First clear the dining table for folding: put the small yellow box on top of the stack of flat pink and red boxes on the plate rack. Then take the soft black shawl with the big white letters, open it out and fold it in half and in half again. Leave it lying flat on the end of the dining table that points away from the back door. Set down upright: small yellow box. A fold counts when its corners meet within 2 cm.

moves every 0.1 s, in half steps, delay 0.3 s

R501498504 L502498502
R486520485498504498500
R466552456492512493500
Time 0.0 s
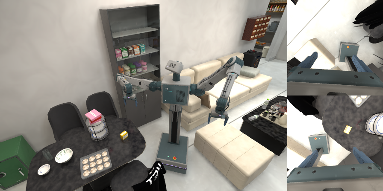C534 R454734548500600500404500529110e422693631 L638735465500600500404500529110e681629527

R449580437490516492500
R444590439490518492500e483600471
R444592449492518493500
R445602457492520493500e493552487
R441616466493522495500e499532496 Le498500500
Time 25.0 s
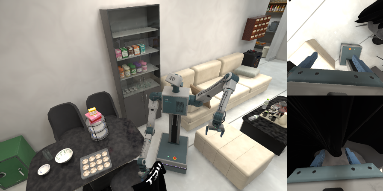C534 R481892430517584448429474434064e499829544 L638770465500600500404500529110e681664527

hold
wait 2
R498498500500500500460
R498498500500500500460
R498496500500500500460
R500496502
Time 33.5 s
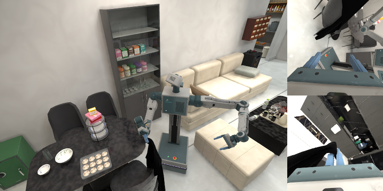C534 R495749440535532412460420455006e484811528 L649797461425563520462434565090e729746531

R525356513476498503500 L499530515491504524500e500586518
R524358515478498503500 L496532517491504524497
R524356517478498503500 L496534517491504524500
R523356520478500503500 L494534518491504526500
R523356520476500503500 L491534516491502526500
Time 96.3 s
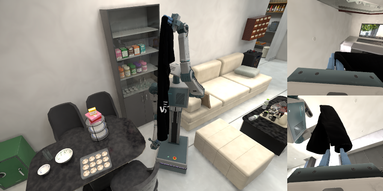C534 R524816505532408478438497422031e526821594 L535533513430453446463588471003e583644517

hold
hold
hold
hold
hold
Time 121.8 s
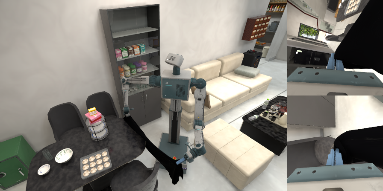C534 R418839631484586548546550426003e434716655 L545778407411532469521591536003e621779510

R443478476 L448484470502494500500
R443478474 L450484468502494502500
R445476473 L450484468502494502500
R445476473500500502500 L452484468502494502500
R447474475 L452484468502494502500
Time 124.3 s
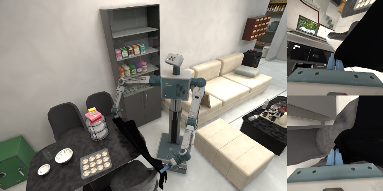C534 R386828615483586548545550426003e427715643 L514773390414534463517589543003e597758494

hold
hold
hold
hold
hold
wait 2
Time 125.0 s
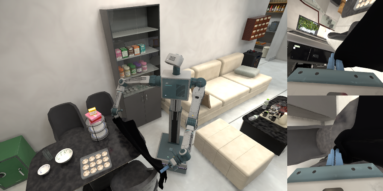C534 R386828615483586548545550426003e427715643 L514773390414534463517589543003e597758494

hold
hold
R505496503 L512492497
R509496504498500502500 L516492499
R517498504 L525492501498500502500
R528500504 L533492501
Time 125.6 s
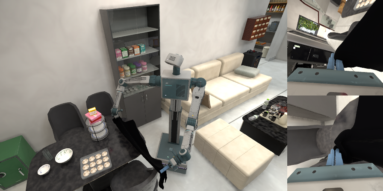C534 R386828615483586548545550426003e427715643 L514773390414534463517589543003e597758494

R540502504498500502500 L546494502498502500500
R548504506499500504500 L554492504498502500500
R557506506499500506500 L565492506496502501500
R563506507499500506500 L571492505496502501500
R567508506497500505500 L573494506496504501500
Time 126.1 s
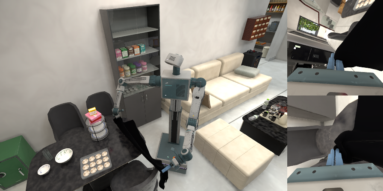C534 R390829615482586547544550425003e426713643 L518773391413534464517589542003e599761495

R567508506497500505500 L575492506496504501500
R569508505497500505500 L575494506496504501500
R569508505497500505500 L577494506
R569508505497500505500 L577494506496504501500
R571508507 L579494507
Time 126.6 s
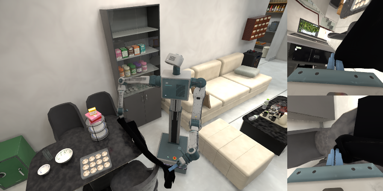C534 R401831616479586546543550425003e427712645 L529773392412533466518590540003e608766497

R573508506496500501500 L581494507494504501500
R575506506494500499500 L581498507
R577506504493500497500 L583500504494502501500
R579506503493502497500 L584502502494502501500
R579508505493502497500 L586504501494504501500
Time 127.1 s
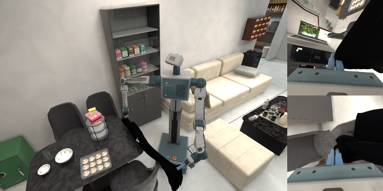C534 R417834617477587544542549424003e431716651 L546773394411532468519591537003e619770498

R579508505491500498500 L589504503494504501500
R579508505491500496500 L589508503494504501500
R579508503491500496500 L589508503494502501500
R576510502493500495500 L586508501494502501500
R574512500493502495500 L584508502494502501500
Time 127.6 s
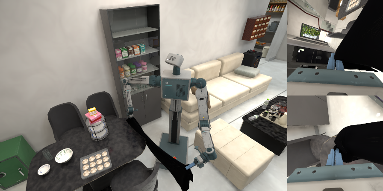C534 R433836617479590539542544421003e437721658 L563775395410531469520592533003e632773500

R571514499489508496500 L584510502
R571518497487516497500 L584510502496498501500
R571522497485520495500 L586512501
R571526495485522495500 L586514501498496502500
R570528493485522495500 L586514501498496502500
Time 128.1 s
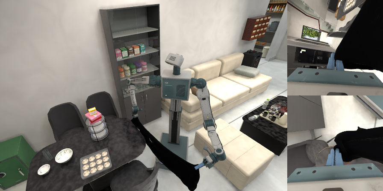C534 R449839617483593533543538418003e448729667 L580778396409529470520593530003e645773501

R570532493485524495500 L584516502496496501500
R566534492485524495500 L582518502496496501500
R560536493485522495500 L579518503496496501500
R554536494485522495500 L573518504
R548536496485524495500 L565516508498496500500
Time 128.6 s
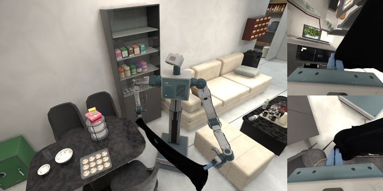C534 R462844616490596526532528410003e463738675 L596782397409528469519594530003e657773504

R540538497484530493500 L559516509498494500500
R537538500485534489500 L554516513498494502500
R533538501486538483500 L550516514
R531538501486540481500 L548516514500496502500
R527540500487542478500 L546516512500494500500
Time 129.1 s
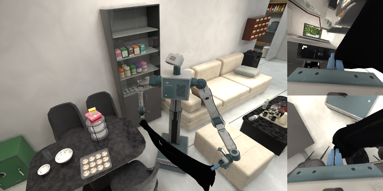C534 R475853615498599516515516402003e477745680 L612788398410528466518594529003e666772507

R527542500487542480500 L544516513500494500500
R525544501487542478500 L542514513500494502500
R523544501486542481500 L540514514
R519544502486542481500 L538516514500494502500
R517544502487542480500 L534516515
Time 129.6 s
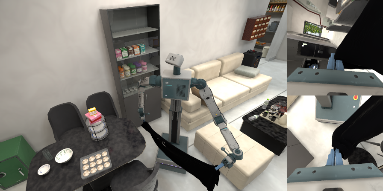C534 R481862615515599504488506401003e480747680 L622793401411528463517594530003e672772512

R515544501487540480500 L530516516500494500500
R510542500488538482500 L525512513
R506536501490532484500 L519508512500496500500
R502530502493526487500 L514506509500496502500
R500520500494518491500 L510502508
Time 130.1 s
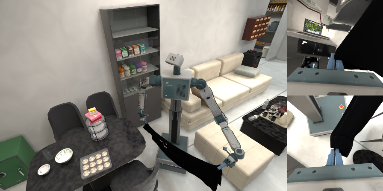C534 R486872615529595488460501408003e484751679 L629798405412527461515594532003e677772516

R500512500497512495500 L507498505
R500506502
R500502502500504500500 L504494501
hold
hold
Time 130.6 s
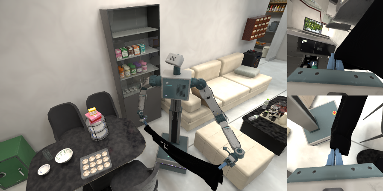C534 R487878615535591477444500417003e487755677 L631801407413527460514593533003e679773518

hold
hold
hold
hold
hold
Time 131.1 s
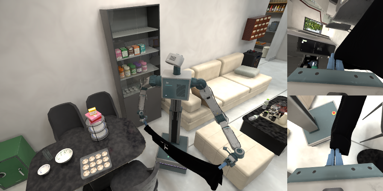C534 R487879615534591477443500418003e487755677 L631801407413527460514593533003e679773519

hold
hold
hold
hold
hold
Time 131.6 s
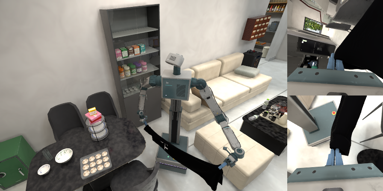C534 R487879615534591477443500418003e487755677 L631801407413527460514593533003e679773519

hold
hold
hold
hold
hold
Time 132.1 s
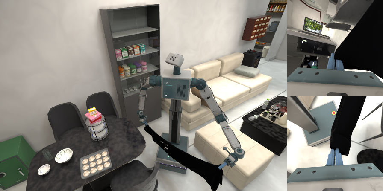C534 R487879615534591477443500418003e487755677 L631801407413527460514593533003e679773519

hold
hold
hold
hold
hold
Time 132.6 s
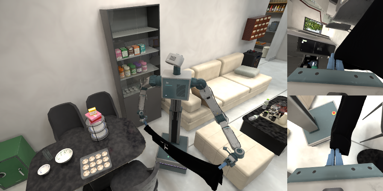C534 R487879615534591477443500418003e487755677 L631801407413527460514593533003e679773519

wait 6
R500498500500498502500
R500496500501492504500 L503492497
R500494498502482508500 L503490495
R502492498501474512500 L501488494498500500500
R501490496501466514500 L500488492
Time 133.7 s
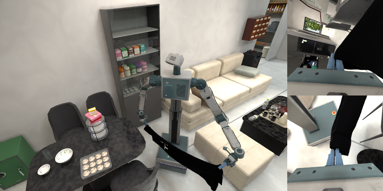C534 R487879615534591477444500417003e487755677 L631801407413527460514593533003e679773519

R501488496501462516500 L500486492
R499486496504460518500 L500486490498500500500
R499486496504458520500 L498486490
R499484496504458518500 L498486490
R499484496502456518500 L496486491498500500500
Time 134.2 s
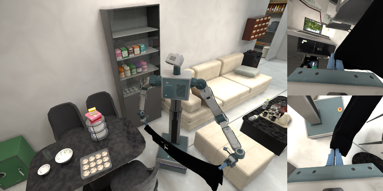C534 R487877614530594485464497407003e488755677 L631800405413527460514593532003e678772517

R497484497502456518500 L496484491498502500500
R498486498502458518500 L495484489
R498486498504458518500 L495484489
R498484498504458518500 L495484489498500500500
R498484498504456518500 L496484491
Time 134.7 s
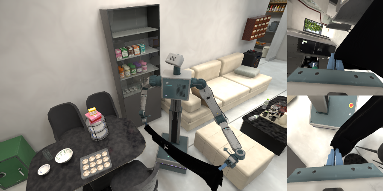C534 R487874613520598495496496400003e490756678 L630799403412527461515594532003e676772515

R498484498502456518500 L494482491
R496484499502458518500 L494484491498500500500
R496482499502460520500 L492484492498502500500
R496482501501466522500 L492484490
R496482499495476526500 L492484490
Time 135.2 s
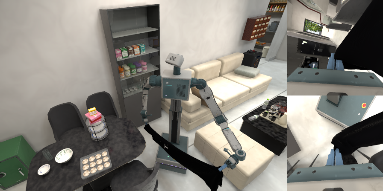C534 R487871612508600501528499404003e495757678 L628797401412527462515594531003e675771512

R494482499490486529500 L492482490498500500500
R494482499486494532500 L490482490
R492482502485498532500 L488482490496502501500
R492480500483500533500 L487482488
R491478498483500533500 L487482487498502498500
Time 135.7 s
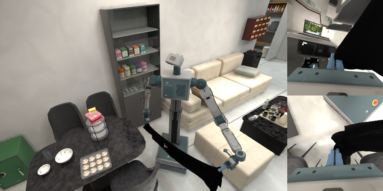C534 R485867611489599499547504412003e503756681 L626796399411527463516594531003e673770510

R489478496483500534500 L485482487
R489478498483500534500 L485482487498502498500
R489480498483500534500 L485480487
R489480498481500533500 L485480487
R489480498483498533500 L485480489498500500500
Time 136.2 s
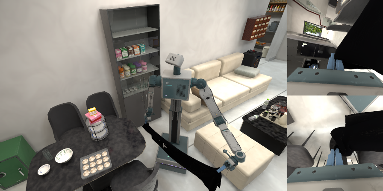C534 R484863610466593486546504411003e515753685 L622794396411528464517594530003e670769506

R492480500482496531500 L485480489498502500500
R491480498482494529500 L485480489496502501500
R490482500481490525500 L485480489496502501500
R488482501482488522500 L484480491
R486482503484486522500 L482478492496502501500
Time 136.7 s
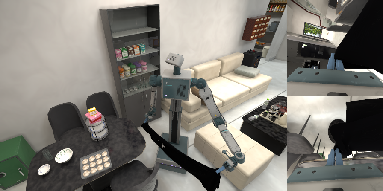C534 R481858609445579474546503411003e526751686 L619791394410527466518594529003e666768503

R486482503484486522500 L482478494
R485482505482486522500 L482478494496502501500
R485484505482486522500 L483478496496502501500
R483484508482486522500 L481478496
R483484506482486520500 L481478496496502501500
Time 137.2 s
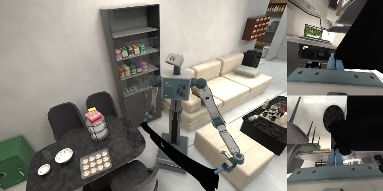C534 R479855609436566461553501415003e529749687 L615789392409527467518595527003e663767500

R483484508482486520500 L479478496
R481484508482486520500 L479476496496502501500
R483484508484488520500 L479478498
R483486506485488518500 L484478500496502501500
R487488507489492515500 L488482501
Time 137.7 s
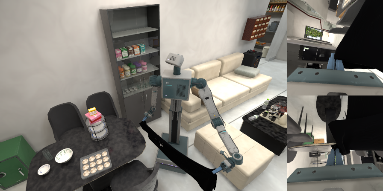C534 R475851609432548445563500422003e527749687 L610786391409526469518595525003e660767499

R491492506492494510500 L494484499
R495496505
hold
hold
hold
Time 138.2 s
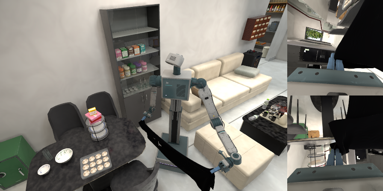C534 R473848610432535436569501427003e524750687 L606784391408525470518595524003e658767498

hold
hold
hold
hold
hold
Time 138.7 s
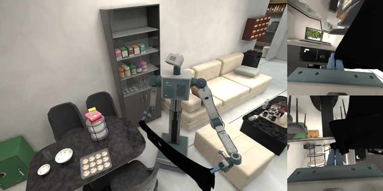C534 R473848610432534436569501427003e524750686 L606784391408525470518595524003e658767498

hold
hold
hold
hold
hold
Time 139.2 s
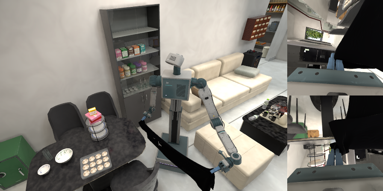C534 R473848610432534436569501427003e524750686 L606784391408525470518595524003e658767498

hold
hold
hold
hold
hold
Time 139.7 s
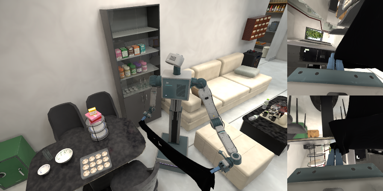C534 R473848610432534436569501427003e524750686 L606784391408525470518595524003e658767498

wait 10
R499498504502502498500 L501492504
R499498504503504495500 L500492510
R500496502508506488500 L497492523
R502494502511508483500 L495492534
R507490496514510479500 L493492544498500500500
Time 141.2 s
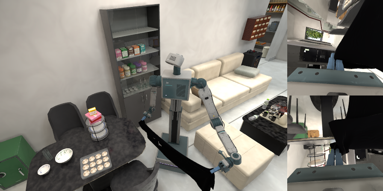C534 R473848610432535436568501427003e524750687 L606784391408525470518595524003e658767498

R508488492517512474500 L491492553
R512486487518512471500 L490492557
R515484484518512471500 L489494560
R517484482518512471500 L487494562
R518484482518512471500 L486494565
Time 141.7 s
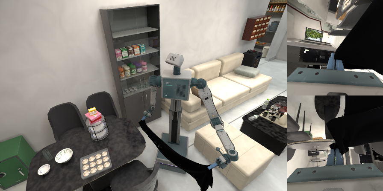C534 R474847609433550445563499422003e524746689 L604783399408526470519595524003e661772505

R518484480518514471500 L486494565
R520484479518514471500 L484494565
R520484477518514469500 L484494567
R522484477516512470500 L482494567
R523484474513506466500 L482496569
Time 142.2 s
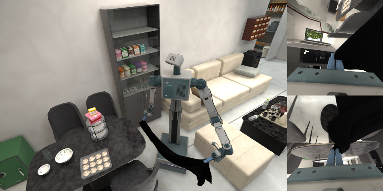C534 R477843604441570460555498416003e522743691 L601783412408526470519595524003e666778516

R525484474509500465500 L481496570
R525482472504496462500 L481498570498502500500
R526480470502496463500 L479498570
R529480465502496463500 L479500570498502498500
R532480460502496463500 L481500570496500499500
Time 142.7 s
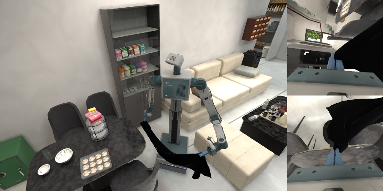C534 R482840598458586470550494413003e516744690 L597783427408525469519595524003e671782528

R534480458502496463500 L481502572
R536478457502496463500 L481504572
R535478455502496463500 L479504572498502500500
R537478455502496463500 L479504572
R535478455501496465500 L482502567498502500500
